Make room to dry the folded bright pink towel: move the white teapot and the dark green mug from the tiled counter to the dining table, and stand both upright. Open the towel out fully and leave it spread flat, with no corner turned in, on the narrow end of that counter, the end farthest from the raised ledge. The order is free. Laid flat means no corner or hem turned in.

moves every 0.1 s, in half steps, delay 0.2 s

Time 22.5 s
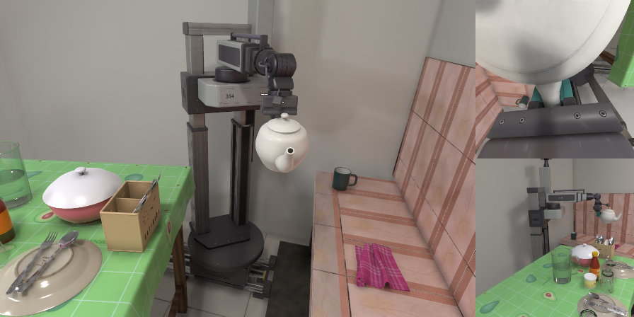C523 R527564450502599487400502502017e519515480

hold
hold
R499498502492498502500
hold
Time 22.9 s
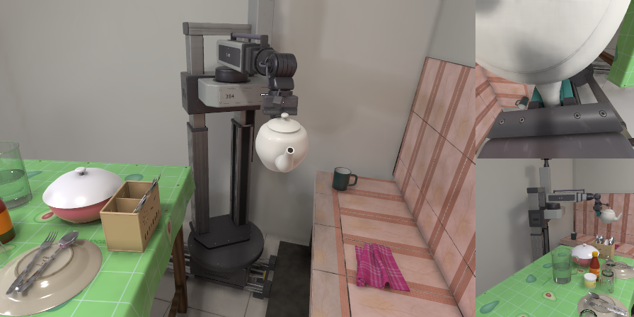C523 R527564450501599487400501502017e519515481

R500498500
hold
hold
hold
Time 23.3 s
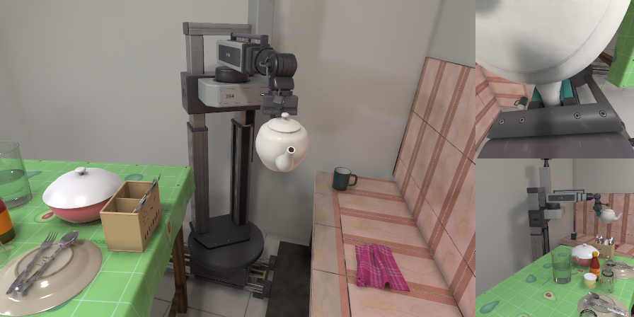C523 R527564450500599486400501501017e519515481

R483492503493504500500
R462492503493510500500
R437494503490518500500
R417498503490524500500
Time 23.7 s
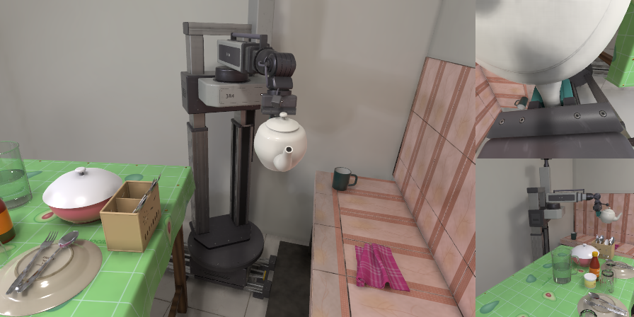C523 R525563450500599486400501503017e518515481

R399498505490528500500
R386498506489532502500
R381496507489534502500
R381496507491534503500
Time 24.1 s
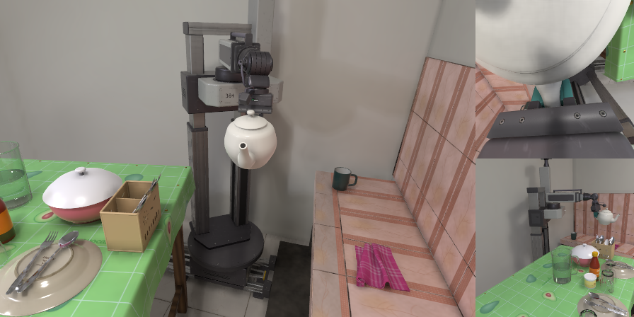C523 R507563451498599485402502522017e506515483

R378496508492532504500
R379496509491532506500
R380496514491534506500
R381496520491534506500
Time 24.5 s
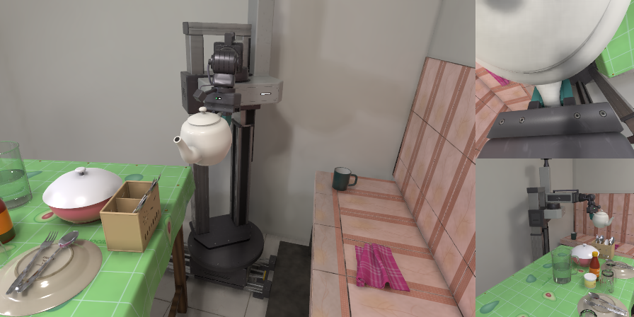C523 R482563453495599485411502545017e488515485

R381496527491532506500
R382494533490532508500
R386494538492532509500
R387496543492532509500
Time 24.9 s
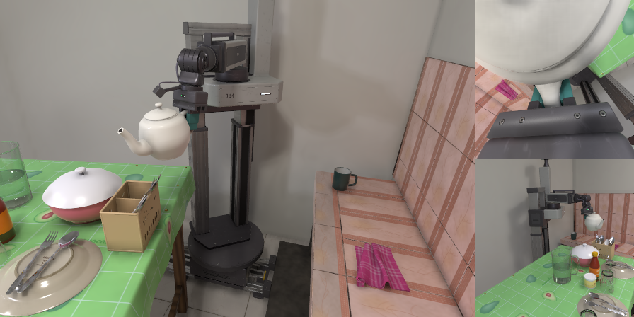C523 R460563456491598485423503563017e471515488

R389496545494532508500
R389496545494534508500
R389496545494534508500
R388496546495532511500
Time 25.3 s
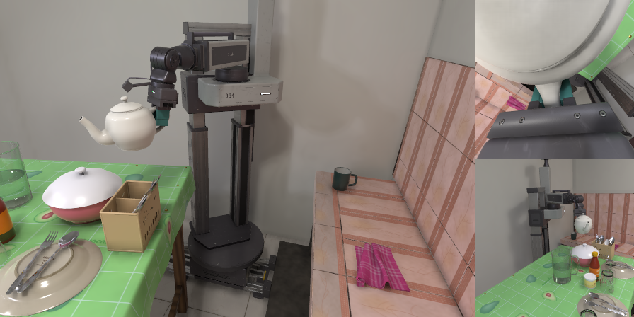C523 R434563466486598486442503582017e455515494

R388496549496532509500
R389494547496532509500
R390494550498532510500
R390494550499532512500
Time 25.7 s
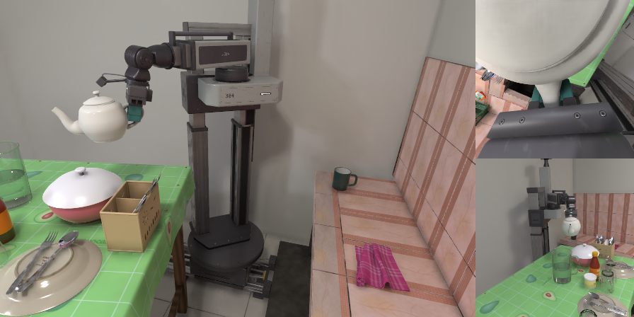C523 R410563476483598489464504593017e438515499

R391496551498534510500
R391496551498532510500
R401494548500530510500
R415494541500526510500e440506509
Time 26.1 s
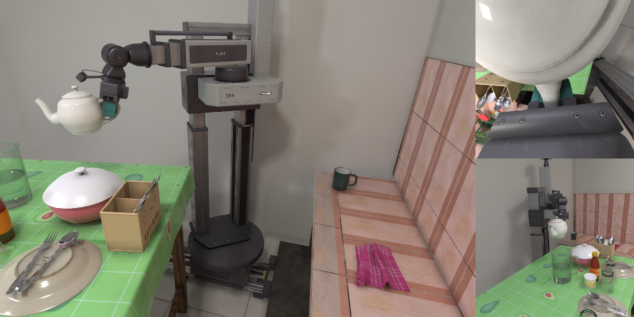C523 R387562486479598494488504599017e420515504

R437496532500520510500e456506504
R457496524500512510500e473508501
R476494513e491506496
Re501506491
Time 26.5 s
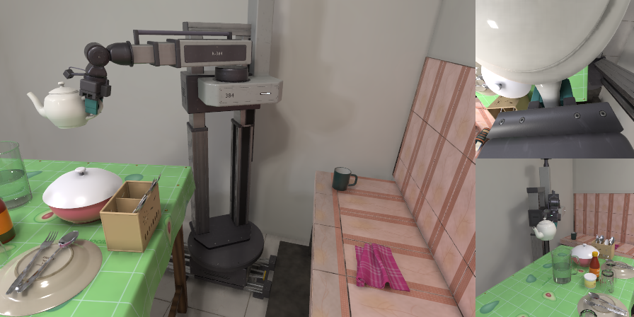C523 R371562494477597498505503600017e405515508

hold
R500496500503502509500
R500496500505502511500
R500496500504500512500
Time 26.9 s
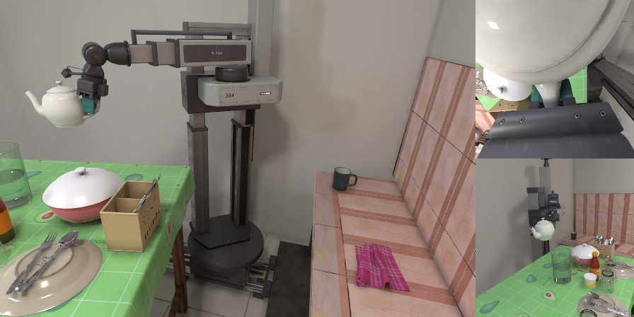C523 R370562495477597498506503600017e403515509

hold
hold
R502498501e505506496
R500504500502500508500e505512496
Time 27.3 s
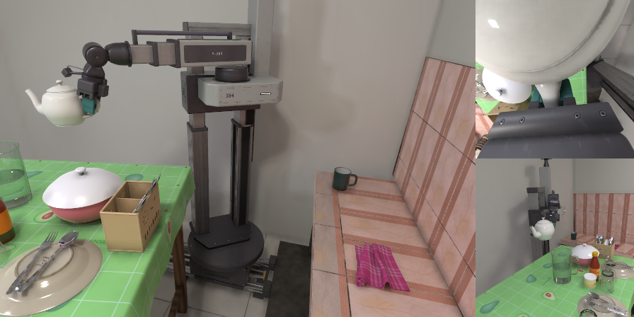C523 R369562495474597500507501600017e403515508

R500512500e505520496
R500524500e502530497
R502536501502500508500e501538498
R502546501e501546498
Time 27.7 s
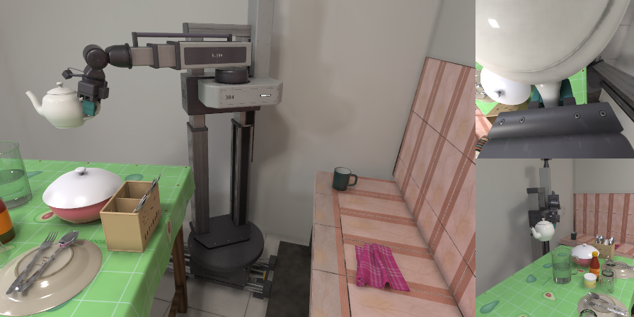C523 R369564495474597501507501600017e404516508

R500552500e498546499
R500550500e498546499
R500550500e501546498
R502552501e501546498
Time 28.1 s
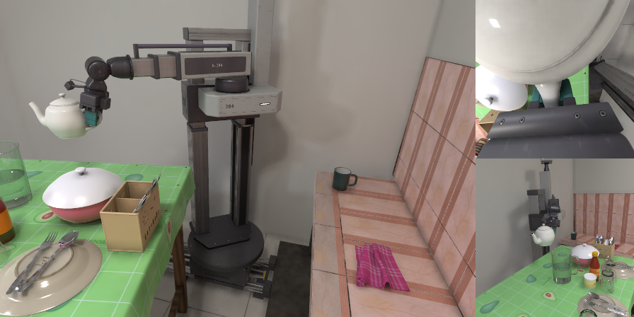C523 R370573495474597501506501600017e403526508

R500552500e500546500
R500550500e501546498
R500552500e501546498
R502550501e501546498
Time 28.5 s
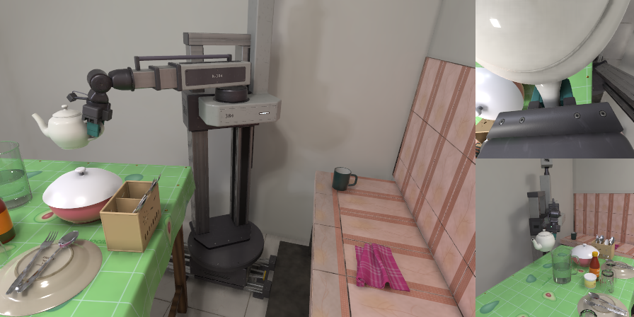C523 R369584495475597501507501600017e403536508

R502552501e500546500
R500550500e501546498
R500550500e501546498
R500552500e501546498
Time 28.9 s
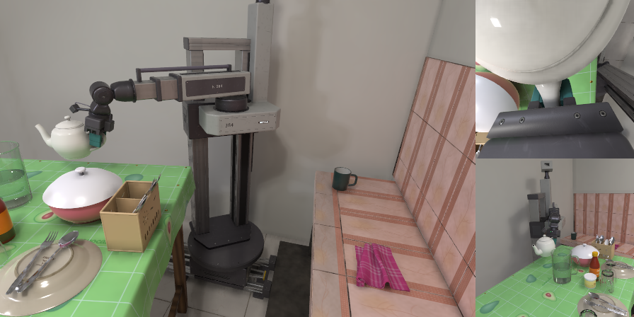C523 R370593495475597501507500600017e403546508

R502552501e500546500
R500546500e503546499
R500538500e506546499
R500524500e506532499
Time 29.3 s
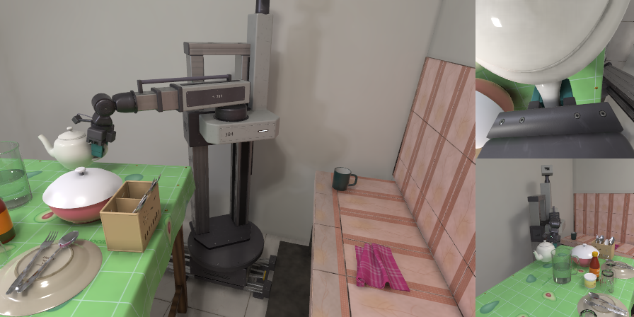C523 R370604495475597501507501600017e403556508

Re500514500
hold
hold
hold
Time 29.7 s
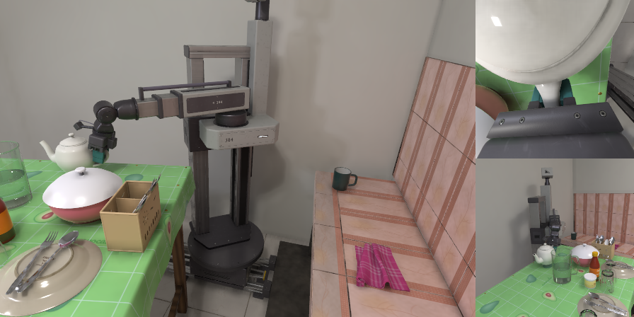C523 R369609495474596501507500600017e404562508

hold
hold
R502498501
hold
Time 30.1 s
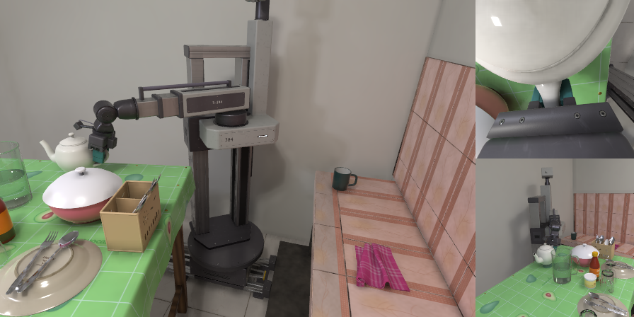C523 R369609495474596501507500600017e404562508

R499500502
R499500502
R500500500
R500500500
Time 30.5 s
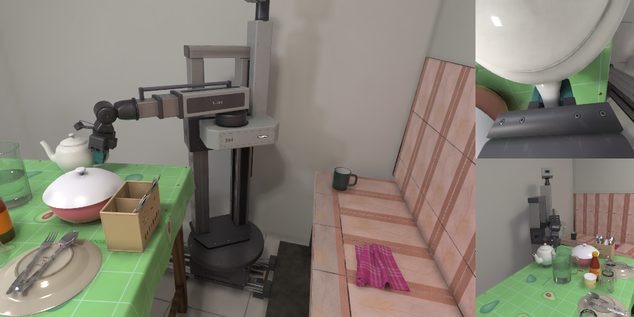C523 R369609495473596501507500600017e404562508

R500502500e501510498
R500504500e498510499
R502504501e498510499
R502504501e503510499
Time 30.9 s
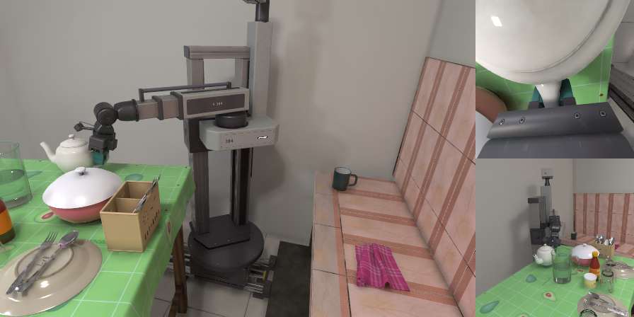C523 R369610495473596501507500600017e404563508

R500504500e503512499
R500504500e501512498
R500506500e501512498
R500506500e503514499
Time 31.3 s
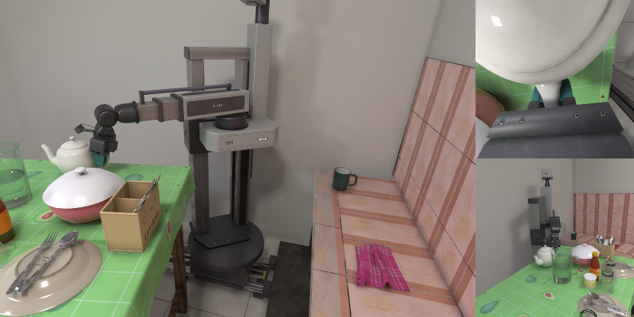C523 R370612495473596501507500600017e404565508

R500506500e501514498
R500506500e503512499
R502506501e502514501
R500492500500500507500e502498501
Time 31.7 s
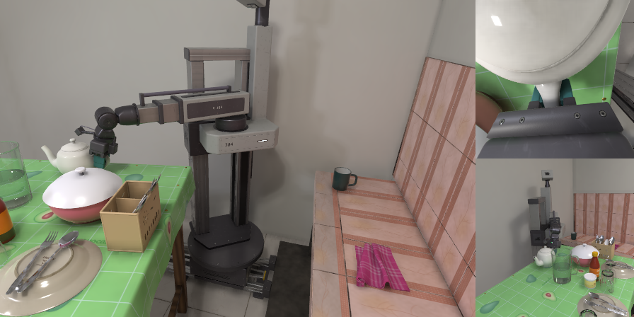C523 R369614495473596501507500600017e404567508

R500492500e493494500
Re491496499
hold
hold
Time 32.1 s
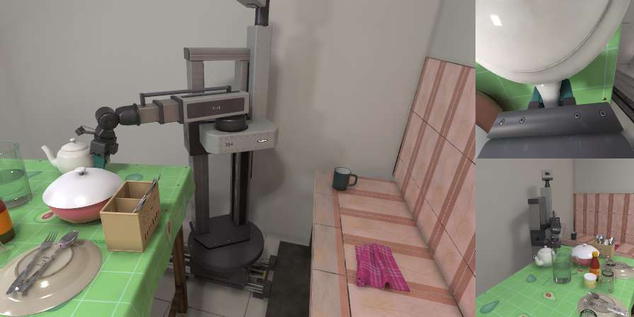C523 R370614495473596501506501600017e404567508

R500502500500500500538
hold
R499500502
hold
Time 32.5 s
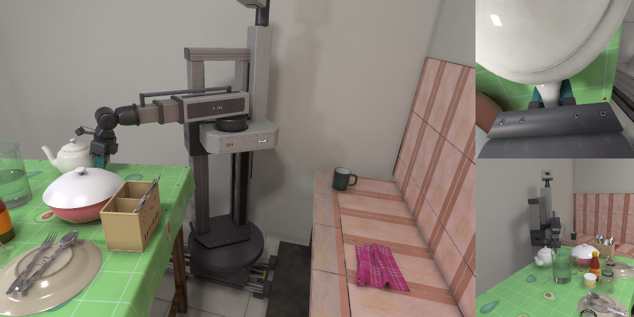C523 R370614495473596501506500600017e404568508

hold
hold
hold
hold
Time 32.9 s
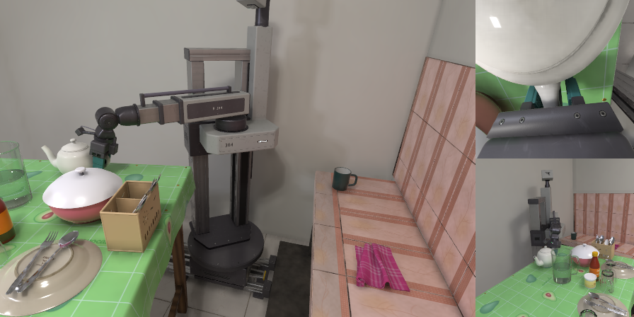C523 R369615495472596501506501600038e404568508

hold
hold
hold
hold
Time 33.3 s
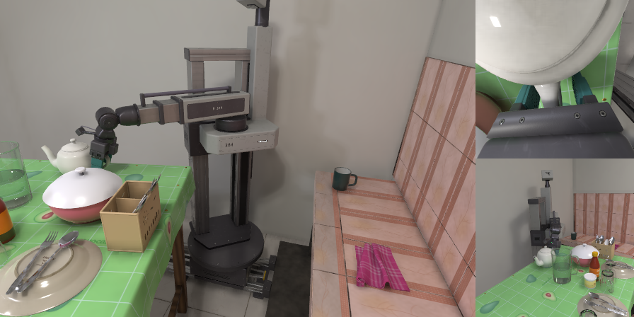C523 R370615495472596501507501600055e404568508

R500496500
R500486500e498486499
R500470500e498470499
R500456500e501460498
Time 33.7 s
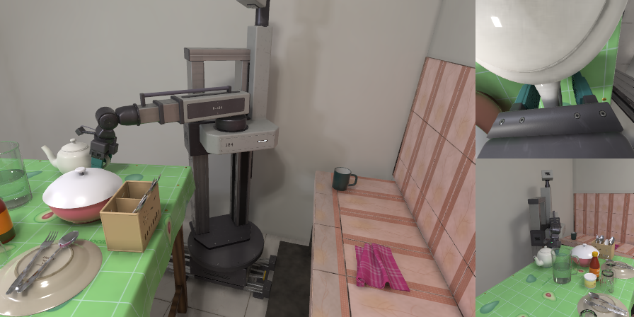C523 R370614495472596501507501600055e404568508

R500444500e504454498
R500440500e506454499
R500440500e503454499
R500442500e501454498
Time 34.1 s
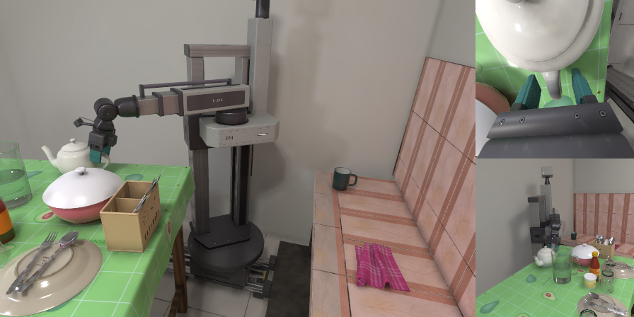C523 R370605495472596501507501600055e404560508

R500442500e501454498
R500444500e498454499
R500448500e498454499
R500456500e494456498
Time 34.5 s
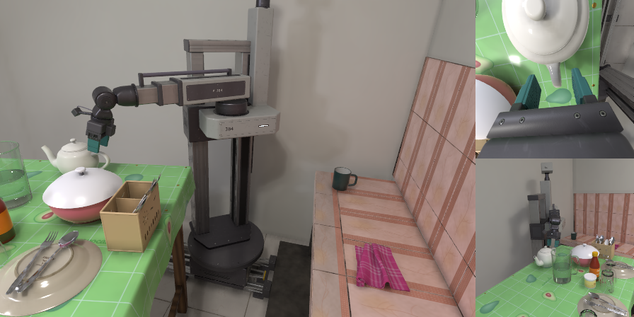C523 R370595495471596501507501600055e405550508

R500474500e496474499
hold
hold
R516502491500494500539
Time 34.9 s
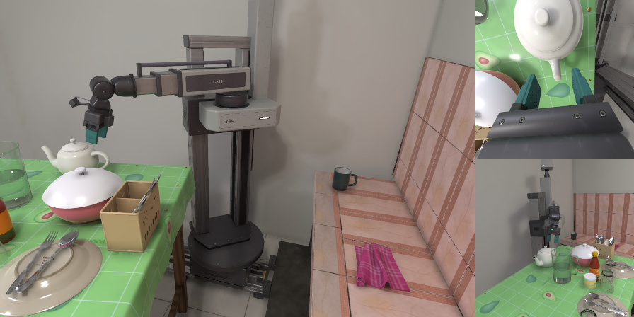C523 R370588495472596501507501600055e404541508

R538500480501488498500
R566500468501482498500
R585500459499476497500
R603502450499472497500
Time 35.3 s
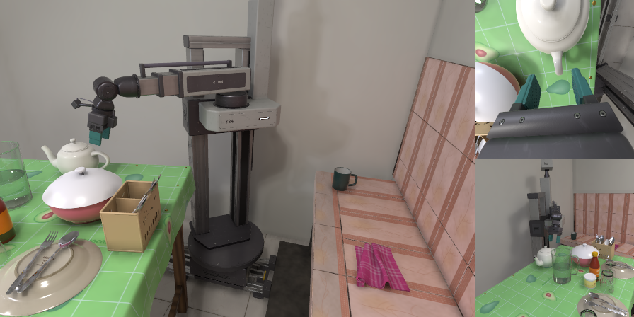C523 R375588492473596500501500600055e407541507

R616502444501468496500
R625502443501464496500
R628502442501464496500
R626502444501464496500
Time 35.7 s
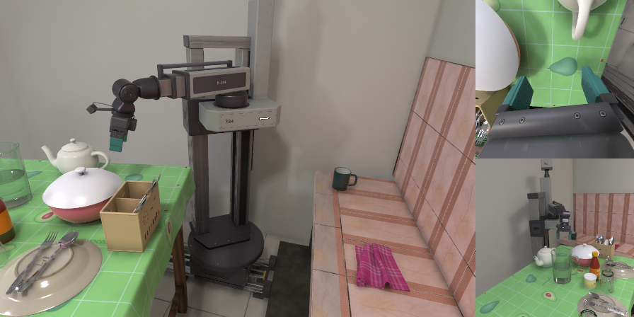C523 R397589482475597495480500598090e425541502

R626502444501464496500
R628502445499464494500
R628502445499464494500
R629502448502464494500
